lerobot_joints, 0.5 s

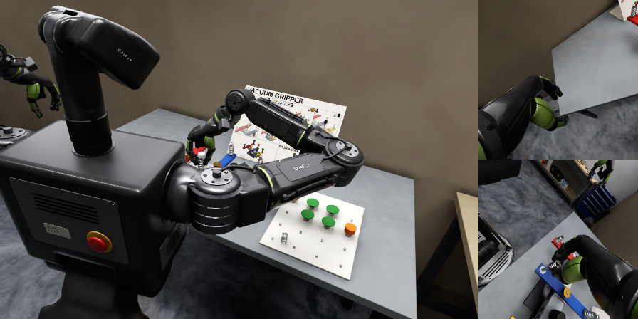R joints 87 48 -74 120 108 -68 -21, 350 -72 177, 0 0 -100, -5 100 0, 10, tips 15 35 124, 24 60 125, 7 59 125, -10 42 57, -21 42 52. L joints 84 104 -52 124 96 -82 23, 329 422 266, 0 0 -100, -100 0 0, 42, tips 15 -19 124, 23 -76 125, 6 -76 125, -10 -40 66, -21 -39 59. Torso joints 409. Base. Camera -358 -343 660, 83 18 -53, 25 -97 6
{"right_j1.pos": 86.9, "right_j2.pos": 48.3, "right_j3.pos": -73.5, "right_j4.pos": 120.5, "right_j5.pos": 108.5, "right_j6.pos": -68.3, "right_j7.pos": -21.2, "right_grip.pos": 10, "right_thumb_x.pos": 15.2, "right_thumb_y.pos": 34.7, "right_thumb_z.pos": 124.2, "right_index_x.pos": 23.5, "right_index_y.pos": 59.7, "right_index_z.pos": 125.1, "right_middle_x.pos": 6.6, "right_middle_y.pos": 59.1, "right_middle_z.pos": 124.6, "right_ring_x.pos": -9.9, "right_ring_y.pos": 42.3, "right_ring_z.pos": 57.3, "right_little_x.pos": -21.3, "right_little_y.pos": 41.8, "right_little_z.pos": 52.1, "left_j1.pos": 84.3, "left_j2.pos": 104.0, "left_j3.pos": -51.7, "left_j4.pos": 124.2, "left_j5.pos": 95.8, "left_j6.pos": -81.9, "left_j7.pos": 23.2, "left_grip.pos": 44, "left_thumb_x.pos": 15.1, "left_thumb_y.pos": -18.6, "left_thumb_z.pos": 124.4, "left_index_x.pos": 23.3, "left_index_y.pos": -75.8, "left_index_z.pos": 125.3, "left_middle_x.pos": 6.1, "left_middle_y.pos": -75.7, "left_middle_z.pos": 125.2, "left_ring_x.pos": -9.8, "left_ring_y.pos": -40.2, "left_ring_z.pos": 65.7, "left_little_x.pos": -21.1, "left_little_y.pos": -38.7, "left_little_z.pos": 59.3, "t1.pos": 409.3, "forward.pos": 0.0, "left.pos": 0.0, "turn_left.pos": 0.0}

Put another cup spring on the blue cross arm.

{"right_j1.pos": 85.5, "right_j2.pos": 48.5, "right_j3.pos": -74.1, "right_j4.pos": 120.8, "right_j5.pos": 107.2, "right_j6.pos": -67.5, "right_j7.pos": -21.8, "right_grip.pos": 0, "right_thumb_x.pos": 15.8, "right_thumb_y.pos": 40.2, "right_thumb_z.pos": 122.7, "right_index_x.pos": 22.9, "right_index_y.pos": 56.7, "right_index_z.pos": 124.1, "right_middle_x.pos": 6.5, "right_middle_y.pos": 56.2, "right_middle_z.pos": 123.9, "right_ring_x.pos": -10.1, "right_ring_y.pos": 43.1, "right_ring_z.pos": 56.3, "right_little_x.pos": -21.2, "right_little_y.pos": 41.0, "right_little_z.pos": 51.8, "left_j1.pos": 84.3, "left_j2.pos": 104.0, "left_j3.pos": -51.7, "left_j4.pos": 124.2, "left_j5.pos": 95.8, "left_j6.pos": -81.9, "left_j7.pos": 23.2, "left_grip.pos": 44, "left_thumb_x.pos": 15.0, "left_thumb_y.pos": -18.7, "left_thumb_z.pos": 124.4, "left_index_x.pos": 23.3, "left_index_y.pos": -75.8, "left_index_z.pos": 125.3, "left_middle_x.pos": 6.1, "left_middle_y.pos": -75.6, "left_middle_z.pos": 125.2, "left_ring_x.pos": -9.9, "left_ring_y.pos": -40.2, "left_ring_z.pos": 65.9, "left_little_x.pos": -21.6, "left_little_y.pos": -38.7, "left_little_z.pos": 59.3, "t1.pos": 409.3, "forward.pos": 0.0, "left.pos": 0.1, "turn_left.pos": 0.0}
